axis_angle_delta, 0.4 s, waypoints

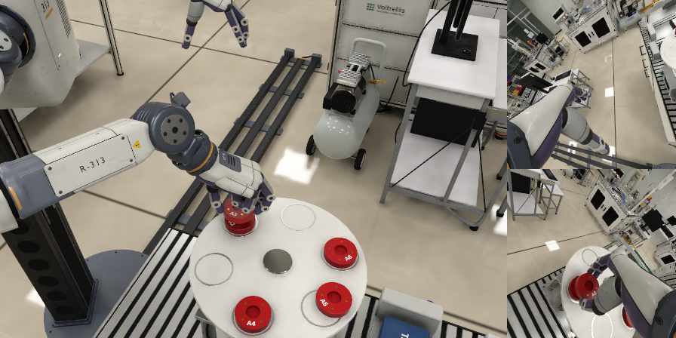R 473 -384 1150, 0 0 -100, 100 0 0, 49, tips 15 13 124, 24 78 125, 6 77 125, -10 42 56, -22 42 51. L 449 -52 1288, 0 0 -100, -100 0 0, 96, tips 15 12 123, 21 -106 124, 4 -106 125, -13 -107 122, -28 -104 102. Base. Camera 451 -916 1746, 6 72 -69, 100 -9 0

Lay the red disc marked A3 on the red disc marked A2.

right position: 0.0 0.1 -0.5; rotation: 0.14 -0.90 -0.41 0.1; gripper: 3.5; thumb: 0.1 1.4 -0.2; index: -0.1 -0.8 -0.1; middle: 0.0 -0.7 -0.2; ring: 0.0 -0.1 0.1; little: 0.0 0.0 0.0
left position: 0.0 0.0 0.0
base: 0.0 0.0 0.0
